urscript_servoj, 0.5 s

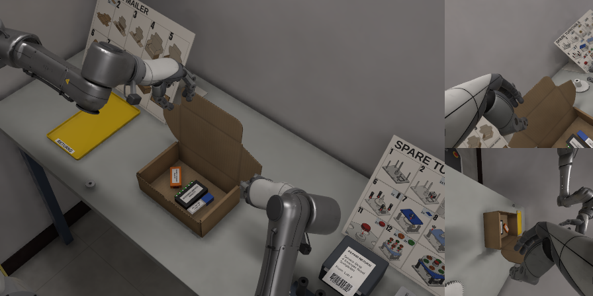R joints 33 39 -2 104 91 -84 -95, 674 -236 188, 63 36 -68, -46 89 4, 36, tips 14 25 134, 26 76 135, 7 77 135, -11 44 71. L joints 83 49 -68 120 47 -79 78, 663 29 328, 21 -5 -98, -94 25 -22, 30, tips 15 -28 134, 25 -74 135, 7 -75 134, -11 -44 71. Torso joints 761. Base. Camera 61 -630 1202, 49 42 -76, 65 -76 0
servoj([0.5755, 0.6856, -0.0373, 1.8149, 1.5846, -1.4714, -1.6521]) # right
rq_move(168) # right
set_thumb([0.014, 0.025, 0.134]) # right
set_index([0.026, 0.076, 0.135]) # right
set_middle([0.007, 0.077, 0.135]) # right
set_ring([-0.011, 0.044, 0.071]) # right
servoj([1.4539, 0.8524, -1.1802, 2.0967, 0.8186, -1.3744, 1.3528]) # left
rq_move(180) # left
set_thumb([0.015, -0.028, 0.134]) # left
set_index([0.025, -0.074, 0.135]) # left
set_middle([0.007, -0.075, 0.134]) # left
set_ring([-0.011, -0.044, 0.071]) # left
set_torso([0.761])
set_base([0.000, 0.000, 0.0000])

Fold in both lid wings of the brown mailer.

servoj([0.7471, 0.6505, -0.0562, 1.4209, 1.7704, -1.6640, -2.1517]) # right
set_middle([0.007, 0.076, 0.135]) # right
set_ring([-0.011, 0.044, 0.070]) # right
servoj([1.4710, 0.7288, -1.2052, 1.8535, 0.7059, -1.3467, 1.3520]) # left
rq_move(169) # left
set_thumb([0.014, -0.024, 0.134]) # left
set_index([0.025, -0.076, 0.135]) # left
set_middle([0.007, -0.077, 0.135]) # left
set_ring([-0.011, -0.044, 0.072]) # left
set_base([0.000, 0.000, -0.0003])
